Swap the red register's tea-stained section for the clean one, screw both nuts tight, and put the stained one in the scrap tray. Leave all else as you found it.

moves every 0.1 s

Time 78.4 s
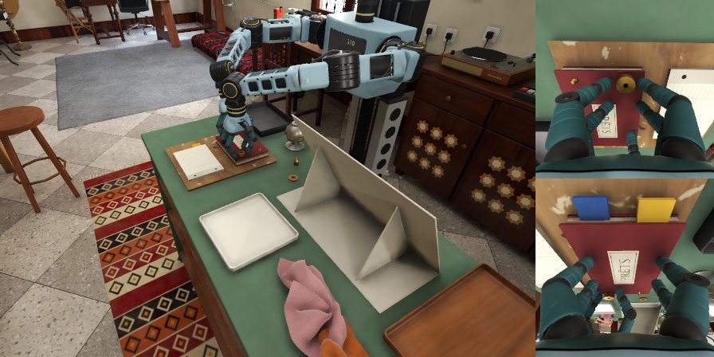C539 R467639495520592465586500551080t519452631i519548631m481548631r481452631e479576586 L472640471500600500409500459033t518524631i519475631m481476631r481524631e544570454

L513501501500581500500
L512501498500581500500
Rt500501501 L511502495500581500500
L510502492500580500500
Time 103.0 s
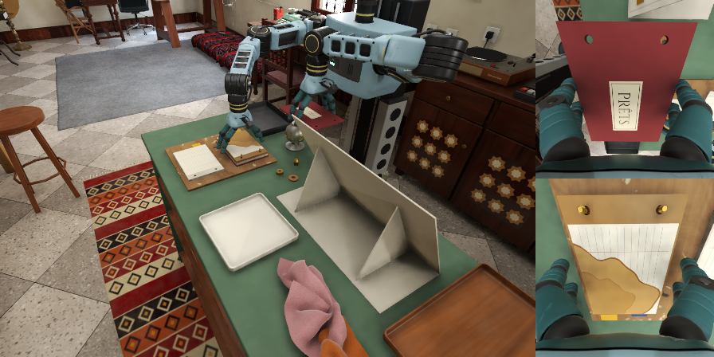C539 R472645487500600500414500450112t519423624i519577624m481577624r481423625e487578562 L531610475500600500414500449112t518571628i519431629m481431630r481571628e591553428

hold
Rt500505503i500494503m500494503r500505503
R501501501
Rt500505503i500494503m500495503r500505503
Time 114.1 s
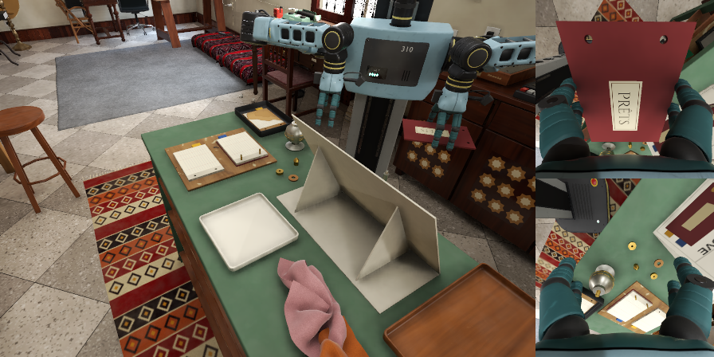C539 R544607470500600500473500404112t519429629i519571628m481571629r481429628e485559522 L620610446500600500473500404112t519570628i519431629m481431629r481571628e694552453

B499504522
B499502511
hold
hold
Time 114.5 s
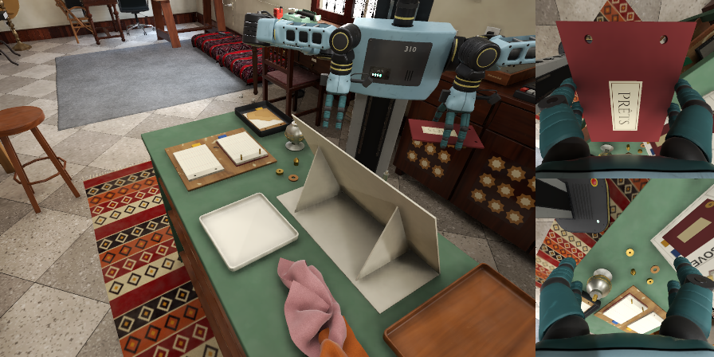C539 R547607469500600500476500403112t519429629i519571628m481571629r481429628e487559517 L624610447500600500476500403112t519570628i519431629m481431629r481571628e699552457

hold
hold
hold
hold
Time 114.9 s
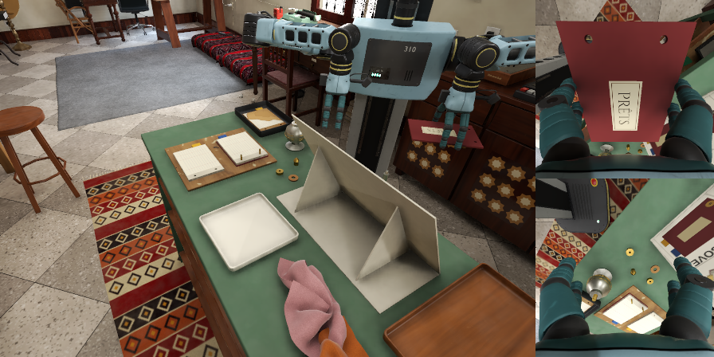C539 R547607469500600500476500403112t519429629i519571628m481571629r481429628e487559517 L623610447500600500476500403112t519570628i519431629m481431629r481571628e699552457

R477506500500509500500t500498499i500502500m500502499r500498499
R453512499500517500500t500494496i500506497m500506496r500494496
R433515498500523500500
R425515499500524500500
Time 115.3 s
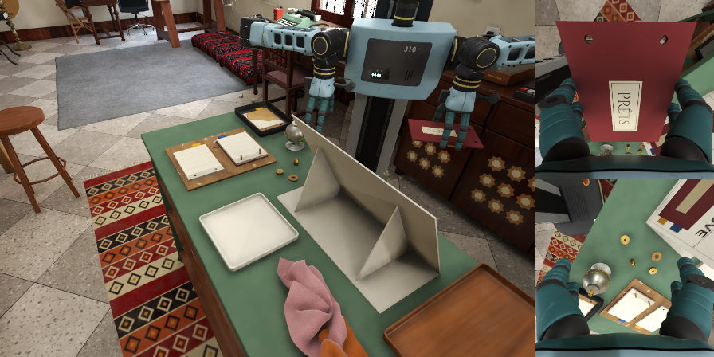C539 R533610468501600500460500409112t519424625i519576626m481576626r481424625e483562524 L623610447500600500476500403112t519570628i519431629m481431629r481571628e699552457

R422513499500523500500
R422512500500521501500i500501499
R421510500500519501500
R421507500500516501500
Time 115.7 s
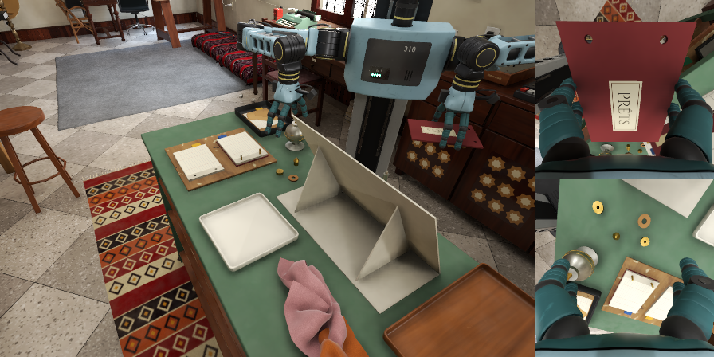C539 R508613467502600500440501420112t519423625i519577625m481577625r481423625e480568537 L623610447500600500476500403112t519570628i519431629m481431629r481571628e699552457

R421505499500514501500
R422504499500512502500e500501512
R422506499500510502500
R421509498500510502500
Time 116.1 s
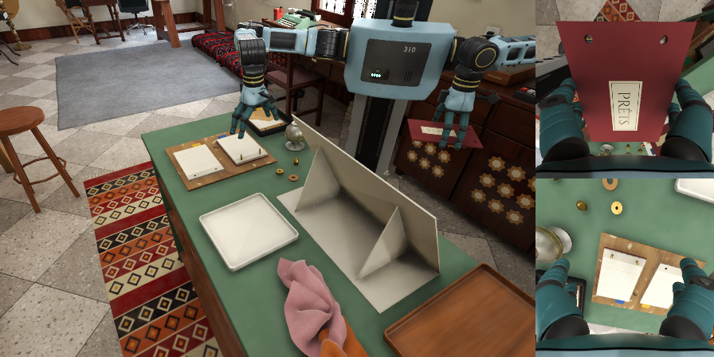C539 R483615466502600500430502429112t519423625i519577624m481577625r481423625e479570542 L623610447500600500476500403112t519570628i519431629m481431629r481571628e699553457

R421515499500510502500
R422523499500511502500
R427531499499511502500 Lt499489504m500514505
R432537499499512502500
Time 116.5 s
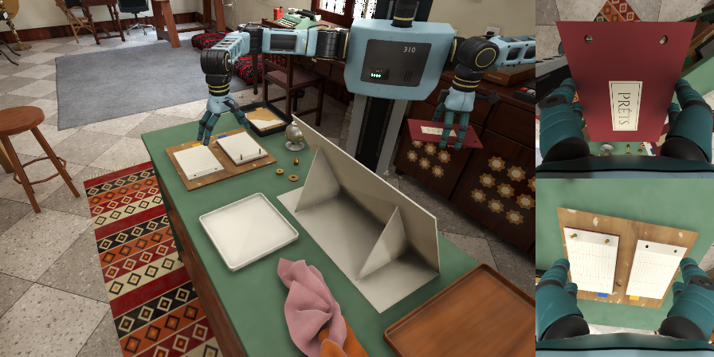C539 R459622465502600500422502437112t519423625i519577624m481577625r481423624e480571539 L623610447500600500476500403112t519570628i519431629m481431629r481570628e699553457

R435542499499512502500
R438543499499512502500
R451535500500509502500
R466524501499506502500
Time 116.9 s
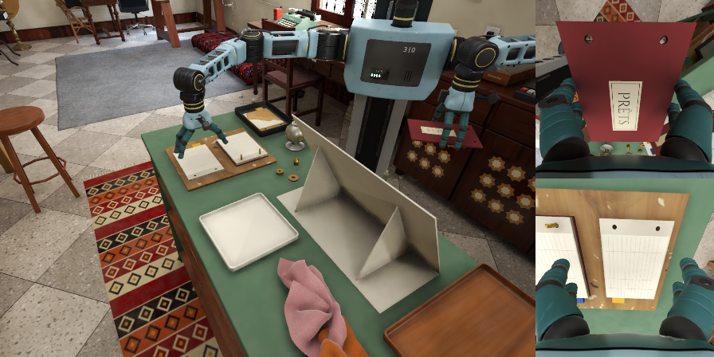C539 R441634464502600500415502447112t519423625i519577624m481577625r481423624e481573530 L623610447500600500476500403112t518570628i519431629m481431629r481570628e699553457

R481513501
R490506501499502502500
hold
hold
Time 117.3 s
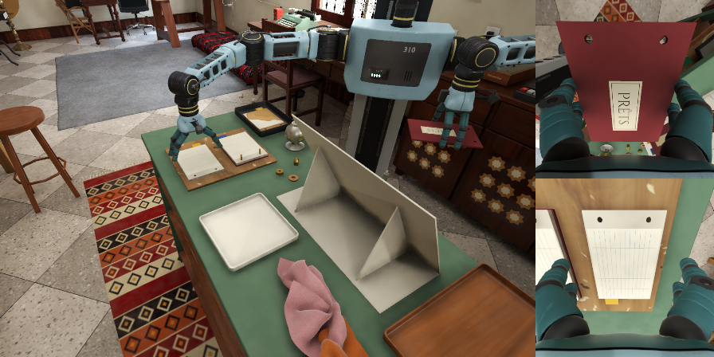C539 R437637465501600500414501449112t519423625i519577624m481577625r481423624e481575526 L623610447500600500476500403112t518570628i519431629m481431629r481570628e699553457

hold
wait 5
R501499500
hold
hold
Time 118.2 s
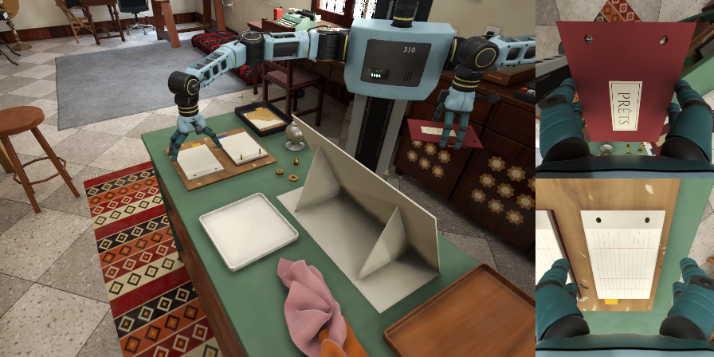C539 R437636464501600500414500449112t519423625i519577624m481577625r481423624e481575526 L623610447500600500476500403112t518570628i519431629m481431629r481570628e699553457

R502500501
hold
hold
R502513503t500501501i500499501m500497501r500502501
R503525504500501500500m500499501r500501501
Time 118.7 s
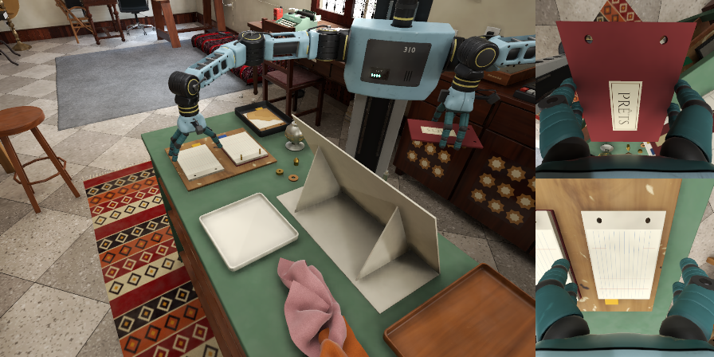C539 R437637464501600500414500449112t519423625i519577625m481577625r481423625e481575526 L623610447500600500476500403112t518570628i519431629m481431629r481570628e699553457

R503532504
R503530503
R502523502
R502515502
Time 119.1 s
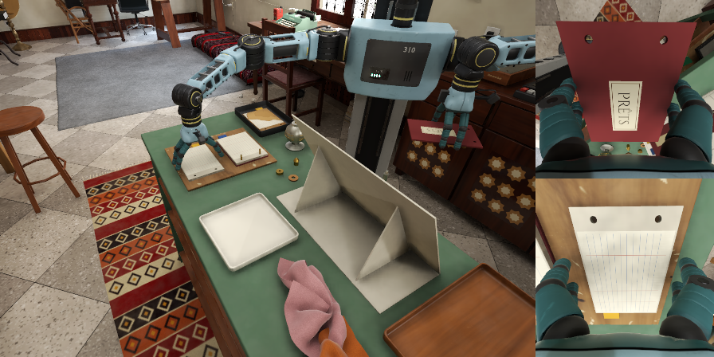C539 R437647465501600500413501450112t519424626i519576625m481576625r481424625e481578526 L623610447500600500476500403112t518570628i519431629m481431629r481570628e699553457

R501508502500500501500
R501503501
R501501501
Rt500507504i500494504m500492504r500507504
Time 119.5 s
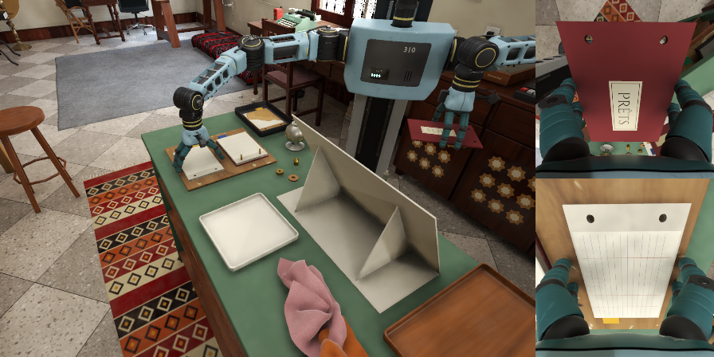C539 R437648465500600500413500450112t519424626i519576625m481576626r481424625e481578526 L623610447500600500476500403112t518570628i519431629m481431629r481570628e699553457

hold
Rt500507504i500493504m500493504
Rt500506503i500493503m500495503r500506503
Rt500506503i500492503m500501500r500506503
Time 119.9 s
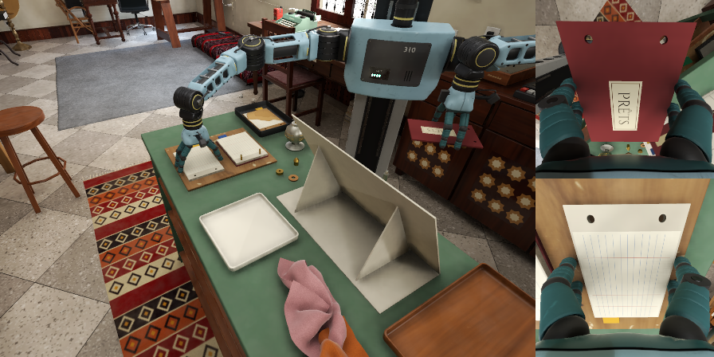C539 R438648465500600500413500450112t519430629i519571629m481571629r481430629e481578526 L623610447500600500476500403112t518570628i519431629m481431629r481570628e699553457

R500501501t500506502m500501499
Rt500506501i500499500m500501499r500505502
Rt500504501r500506501
Rt500499500i500501500
Ri500501500r500504501
Rt500504502i500500501m500498501r500504502
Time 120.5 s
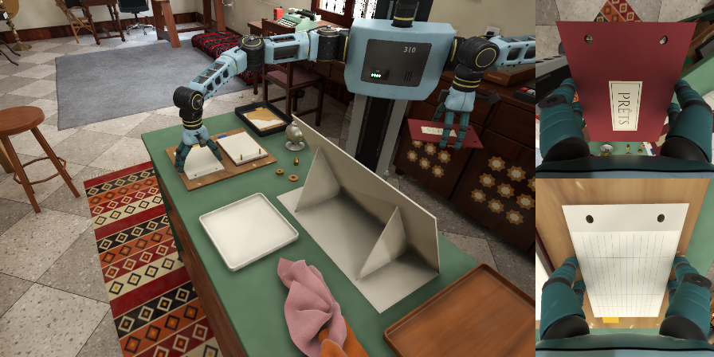C539 R438648465500600500413500450112t519432630i519570629m481571628r481433630e481578526 L623610447500600500476500403112t518570628i519431629m481431629r481570628e699553457

R500500501t500512504i500488504m500487505r500516505
R500496501t500520504i500477506m500476507r500527506
R500490501t500519504i500475506m500476506r500528505
R499484500t500515504i500478506m500479506r500524505
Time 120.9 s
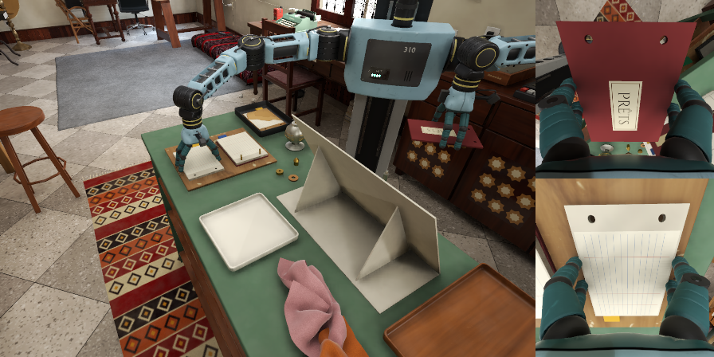C539 R437647466500600500413500450112t519437631i519569629m481569629r481437631e481578527 L623610447500600500476500403112t518570628i519431629m481431629r481570628e699553457

R500479501t500513503i500480505m500481505r500521504
R503477504t500512503i500481505m500482505r500519504e498490506
R509478508i500482505r500518504e498490516
R524485521499500499500t500511503m500483505r500517504e495492538
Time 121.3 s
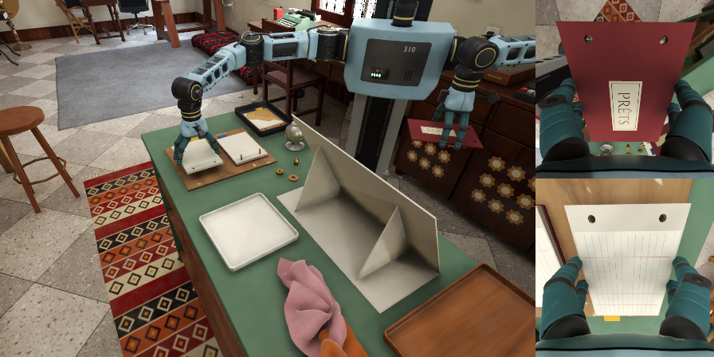C539 R438640466500600500413500450112t519437631i519569629m481569629r481437632e481575529 L623610447500600500476500403112t518570628i519431629m481431629r481570628e699552457

R541493534498500498500e494498560
R553498544497500498500r500516504e498503573
R559501548496500497500
R561504549496500497500t500510503
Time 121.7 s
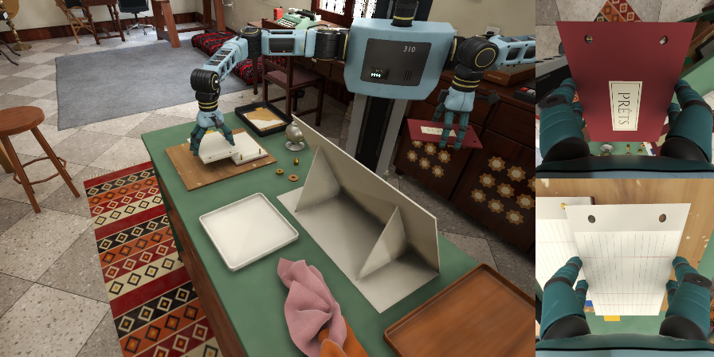C539 R451639478501600497414499450112t519437631i519569629m481569629r481437632e480575550 L623610447500600500476500403112t518570628i519431629m481431629r481570628e699552457

R560507547495500496500
R549507537496500496500
R535504526497500496500 Lt501490504i499516505m499515505
R521502515e508506518
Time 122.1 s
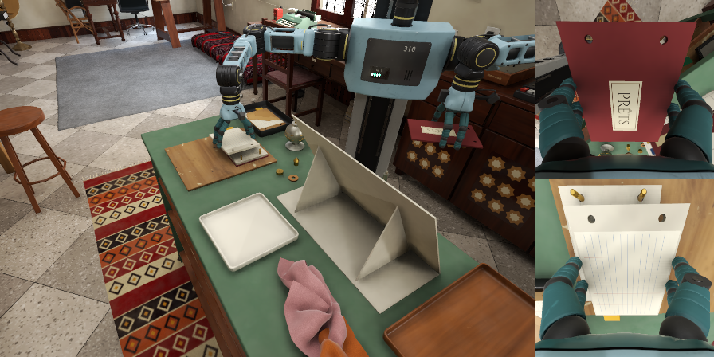C539 R467640490503600492413499450112t519437631i519569629m481569629r481437631e484578569 L623610447500600500476500403112t518570628i519431629m481431629r481570628e699552457

R511501508
hold
hold
Ri500481505r500515503
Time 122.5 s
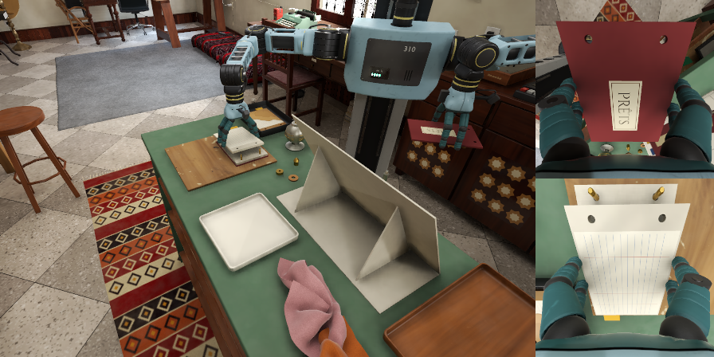C539 R470641492505599491414500450112t519437631i519569629m481569629r481437632e485579571 L623610447500600500476500403112t519570628i519431629m481431629r481570628e699552457

hold
hold
R501500501i500483506
hold
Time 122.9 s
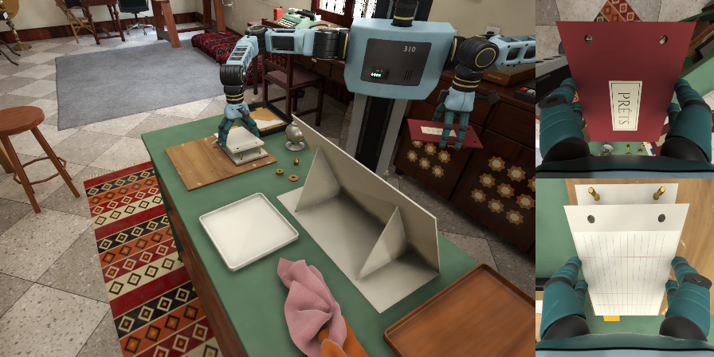C539 R470641492505599491414500450112t519436631i519568629m481568629r481437631e485579571 L623610447500600500476500403112t519570628i519431629m481431629r481570628e699552457

Ri500482506
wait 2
R501499500
R501498500
R501497499
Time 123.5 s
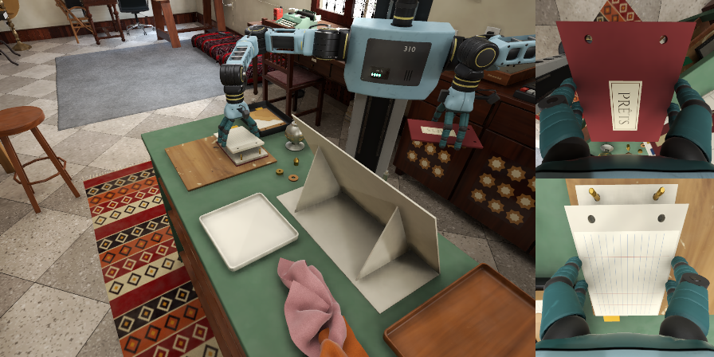C539 R470640492505599491414500450112t519436631i519568630m481568629r481436631e485579571 L623610447500600500476500403112t519570628i519431629m481431629r481570628e699552457

R502496498501500501500
hold
hold
hold
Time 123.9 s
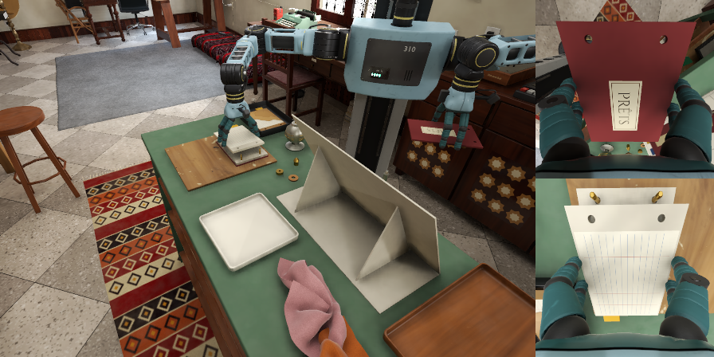C539 R470640491505600492413500450112t519436631i519568630m481568629r481436631e485579570 L623610447500600500476500403112t519570628i519431629m481431629r481570628e699552457

hold
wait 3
R504500495500501500500
R507500490
R509501487499501499500
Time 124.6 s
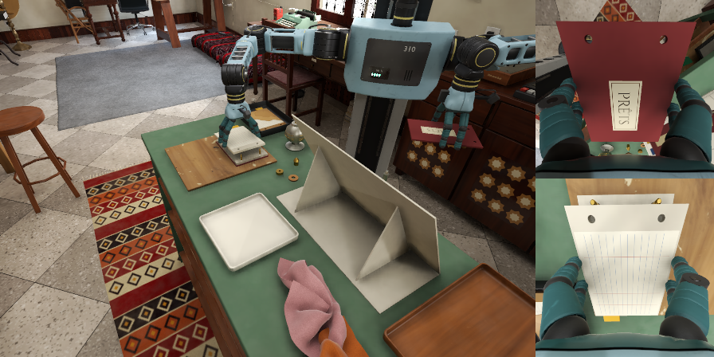C539 R471640489505600492413500450112t519436631i519568630m481568629r481436631e484579569 L623610447500600500476500403112t519570628i519431629m481431629r481570628e699552457

R509502488
hold
R504501496
R502503499
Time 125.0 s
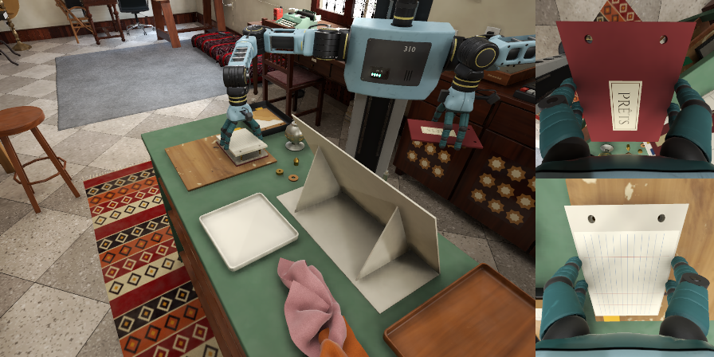C539 R473640486505599492413501451112t519436631i519568630m481568629r481437631e483578567 L623610447500600500476500403112t519570628i519431629m481431629r481570628e699552457

R501505499
R501505500501500501500
R501505500503500502500
hold
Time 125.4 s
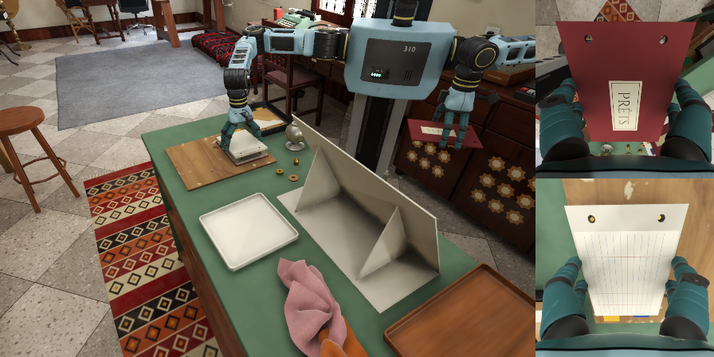C539 R473642486504600493413500451112t519436631i519568630m481568629r481437631e483578566 L623610447500600500476500403112t519570628i519431629m481431629r481570628e699552457

R501502500
R501501501i500481505r500514504
hold
hold
R502500501
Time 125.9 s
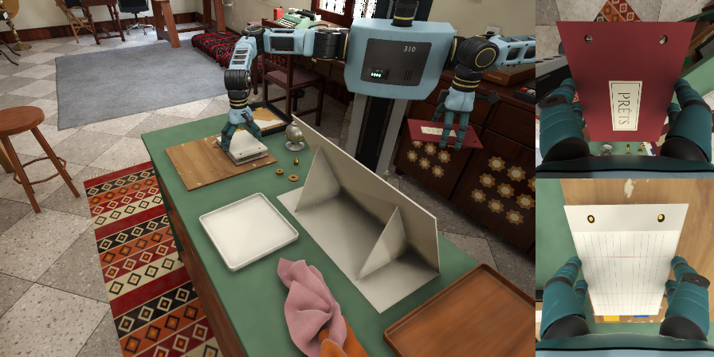C539 R473642486504600494413500451112t519436631i519568630m481568629r481436631e483578565 L623610447500600500476500403112t519570628i519431629m481431629r481570628e699552457

hold
R501500500
R501500500501500501500
R501501500502500501500
hold
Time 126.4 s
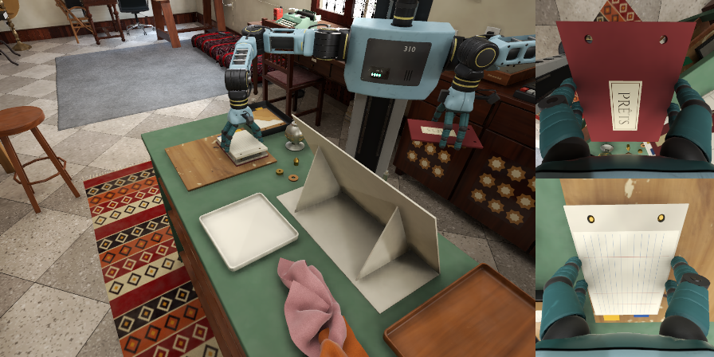C539 R473642486503600495413500451112t519436631i519568630m481568629r481436631e483578564 L623610447500600500476500403112t519570628i519431629m481431629r481570628e699552457

hold
R501501501
hold
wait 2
R501501500501500501500
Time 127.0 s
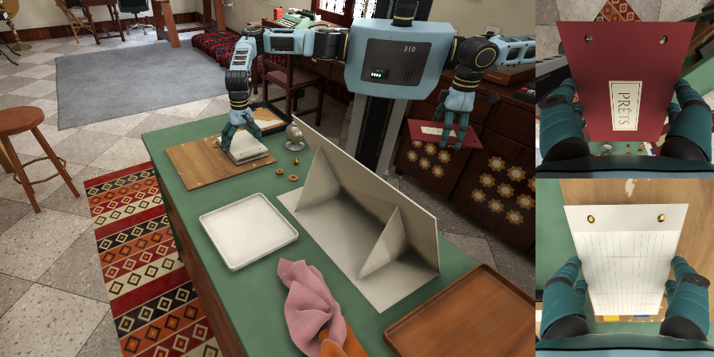C539 R473643486503600496413501451112t519436631i519568630m481568629r481436631e482578564 L623610447500600500476500403112t519570628i519431629m481431629r481570628e699552457

R501502500502500502500
R501503500503500502500
R500503500503500502500
R500503500
